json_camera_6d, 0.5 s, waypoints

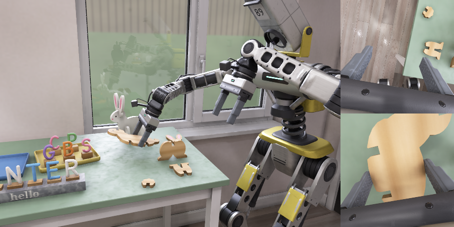R -137 107 1140, -48 86 17, -37 -37 85, 85. L 163 6 822, -41 90 13, -32 -28 90, 80. Base. Camera 1267, 2 -96 -28
{"right": {"position": [-0.137, 0.107, 1.140], "rotation": [-0.794, -0.344, -0.501, -0.374, -0.374, 0.849], "gripper": 0.085}, "left": {"position": [0.163, 0.006, 0.822], "rotation": [-0.852, -0.331, -0.406, -0.324, -0.276, 0.905], "gripper": 0.080}, "base": [0.000, 0.000, 0.000]}

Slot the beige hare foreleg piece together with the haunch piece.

{"right": {"position": [-0.152, 0.157, 1.146], "rotation": [-0.952, -0.193, -0.236, -0.175, -0.290, 0.941], "gripper": 0.071}, "left": {"position": [0.163, 0.006, 0.822], "rotation": [-0.852, -0.331, -0.406, -0.324, -0.277, 0.905], "gripper": 0.080}, "base": [-0.001, 0.000, 0.000]}
